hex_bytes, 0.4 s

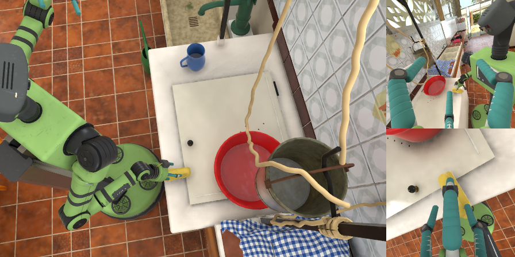R -93 1271 183, 52 85 9, 18 0 -98, 70. L -355 599 558, 41 7 -91, -88 -22 -42, 102. Camera 1379, 0 95 30, 100 0 0

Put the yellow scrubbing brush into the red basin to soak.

7AF7F79A48008008004F2800800800800800800000
